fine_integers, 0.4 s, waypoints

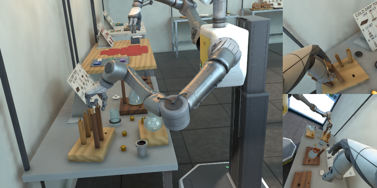R 463 -481 465, 0 0 -100, 45 89 0, 73, tips 11 6 134, 26 95 136, 7 95 136, -11 43 71. L 675 192 210, 2 -17 -99, -99 10 -3, 21, tips 14 -25 134, 17 -77 136, 7 -47 80, -11 -44 71. Base. Camera 456 1425 727, 1 -94 -35, -100 2 -7
46281,-48094,46549,-7255,-30554,16,7286,1132,622,13394,2596,9508,13563,703,9548,13562,-1093,4338,7115,67497,19210,21025,20293,-22554,2063,2108,1434,-2468,13384,1669,-7697,13550,698,-4694,8021,-1065,-4361,7149,0,0,0

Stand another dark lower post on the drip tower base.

46287,-48087,46528,-7075,-30611,-21,7317,1124,582,13387,2594,9522,13563,701,9561,13564,-1095,4302,7115,67497,19210,20825,20183,-22650,2218,1556,1534,-2868,13384,1669,-7198,13550,695,-4704,8041,-1063,-4361,7159,32,12,-11
